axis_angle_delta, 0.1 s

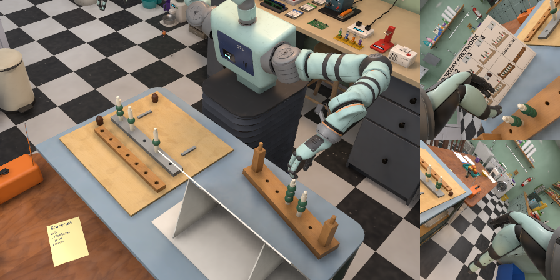R 411 -375 293, 0 0 -100, 100 0 0, 81, tips 13 -10 103, 18 89 104, 3 90 105. L 446 566 196, 4 0 -100, -99 13 -4, 30, tips 12 -18 104, 18 -61 106, 3 -60 105. Base. Camera 1132 942 993, -50 -53 -69, -75 66 4

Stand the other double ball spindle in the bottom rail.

right position: 0.0 0.0 0.0; rotation: 0.92 0.36 0.16 0.1
left position: 0.8 -3.6 0.0; rotation: -0.90 -0.33 -0.29 0.2; gripper: 3.0; thumb: 0.0 0.0 0.0; index: 0.0 -0.1 -0.1; middle: 0.0 0.0 0.0
base: 0.0 0.0 0.0
